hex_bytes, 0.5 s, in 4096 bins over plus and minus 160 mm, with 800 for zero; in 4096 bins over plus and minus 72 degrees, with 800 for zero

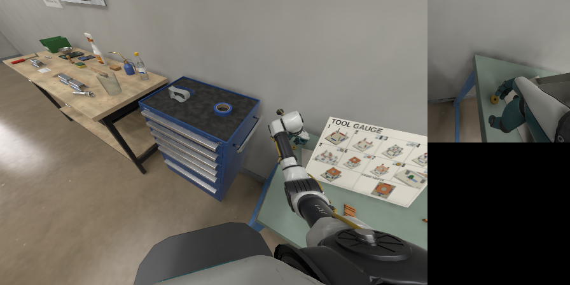R 432 597 519, -1 100 -1, 95 1 31, 46, tips 15 17 124, 23 77 125, 6 77 126, -10 40 66, -22 39 60. Base. Head -12 48. Camera 1502, 0 75 66, 100 0 0

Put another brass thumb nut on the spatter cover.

813897807800800800861800800800800800800800800800800800800800800800800800800800800
